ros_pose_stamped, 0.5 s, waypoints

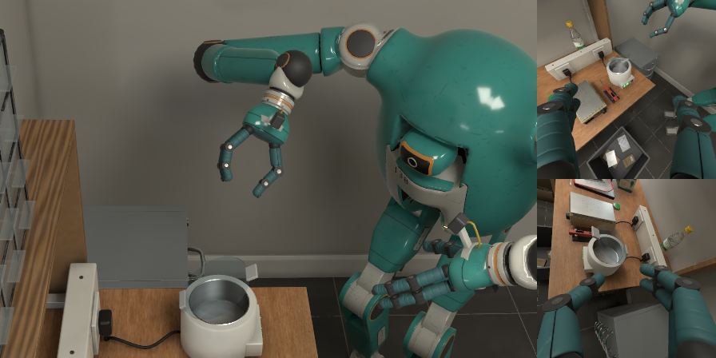R 517 -191 272, 76 15 -63, 51 -73 45, 48, tips 0 -39 146, 12 26 147, -12 26 147. L 581 198 362, 7 -79 -60, -100 -5 -5, 126, tips 0 75 145, 12 -74 147, -12 -74 147. Camera 1407 521 1217, -62 -46 -64, -64 76 8
right_pose: {position: {x: 0.5166, y: -0.1911, z: 0.2719}, orientation: {x: 0.831, y: 0.355, z: 0.419, w: 0.090}}
right_gripper: {position: 0.0482}
right_thumb: {thumb_x: 0.0000, thumb_y: -0.0391, thumb_z: 0.1459}
right_index: {index_x: 0.0115, index_y: 0.0263, index_z: 0.1469}
right_middle: {middle_x: -0.0115, middle_y: 0.0263, middle_z: 0.1469}
left_pose: {position: {x: 0.5807, y: 0.1976, z: 0.3618}, orientation: {x: 0.641, y: -0.625, z: 0.337, w: 0.290}}
left_gripper: {position: 0.1261}
left_thumb: {thumb_x: 0.0000, thumb_y: 0.0752, thumb_z: 0.1454}
left_index: {index_x: 0.0115, index_y: -0.0741, index_z: 0.1465}
left_middle: {middle_x: -0.0115, middle_y: -0.0741, middle_z: 0.1465}

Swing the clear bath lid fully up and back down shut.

right_pose: {position: {x: 0.5428, y: -0.1008, z: 0.2400}, orientation: {x: 0.796, y: 0.433, z: 0.343, w: 0.247}}
right_gripper: {position: 0.0281}
right_thumb: {thumb_x: 0.0000, thumb_y: -0.0253, thumb_z: 0.1459}
right_index: {index_x: 0.0115, index_y: 0.0219, index_z: 0.1469}
right_middle: {middle_x: -0.0115, middle_y: 0.0219, middle_z: 0.1469}
left_pose: {position: {x: 0.5805, y: 0.1980, z: 0.3613}, orientation: {x: 0.641, y: -0.625, z: 0.337, w: 0.290}}
